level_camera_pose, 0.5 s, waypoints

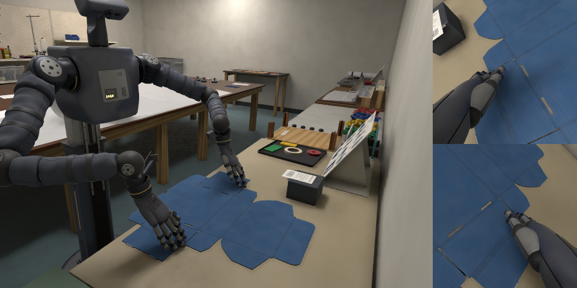R -173 518 693, -30 93 21, 90 35 -27, 29, tips 56 104 75, 27 143 97, 5 152 103, -17 142 101, -40 121 88. L 34 519 1052, -37 92 7, -81 -36 45, 28, tips 55 -104 75, 26 -141 101, 4 -154 99, -18 -145 97, -40 -123 85. Base. Camera 1347, 1 34 94, 100 -3 0
R457630423470593521590535473029t500500500i500500500m500500500r500500500l500500500 L508630513463592507419464545028t500500500i500500500m500500500r500500500l500500500 B500500500

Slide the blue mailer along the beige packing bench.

R445630430469592522589537474028i500499501m501498502r500504495l500502497 L498630520462592507419463545028i500497496m501502503
